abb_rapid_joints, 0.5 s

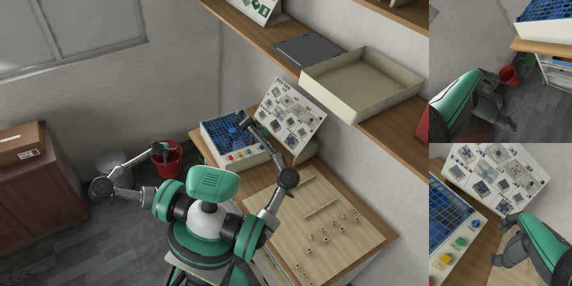R joints 127 15 -85 75 70 -107 87, 614 -42 1052, 0 0 -100, 83 -56 0, 59, tips 14 10 124, 24 84 125, 6 84 126, -10 40 66, -22 39 60. L joints 70 135 -43 144 91 -56 53, 365 405 946, 0 1 -100, -90 -43 -1, 96, tips 15 12 123, 21 -106 124, 4 -106 125, -13 -107 122, -28 -104 102. Torso joints 139. Base. Camera -491 -316 2271, 60 29 -74, 43 -90 -1
T_ROB_R: MoveAbsJ [127.0,14.6,-84.6,75.0,69.6,-106.8,86.7], vmax, fine, tool0;
T_ROB_R: g_MoveTo 59.5;
T_ROB_R: Set_thumb [14.5,9.8,124.2];
T_ROB_R: Set_index [23.8,84.2,125.4];
T_ROB_R: Set_middle [6.3,84.3,125.5];
T_ROB_R: Set_ring [-10.2,40.2,66.2];
T_ROB_R: Set_little [-21.7,38.7,59.7];
T_ROB_L: MoveAbsJ [69.9,134.9,-42.9,143.5,90.8,-55.9,52.9], vmax, fine, tool0;
T_ROB_L: g_MoveTo 96.0;
T_ROB_L: Set_thumb [15.1,12.0,123.1];
T_ROB_L: Set_index [21.1,-105.7,124.2];
T_ROB_L: Set_middle [4.0,-106.2,125.3];
T_ROB_L: Set_ring [-12.5,-106.9,121.5];
T_ROB_L: Set_little [-28.1,-104.4,102.2];
Set_torso [138.8];
Set_base [0.0,0.0,0.0];

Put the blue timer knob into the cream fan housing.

Stop;
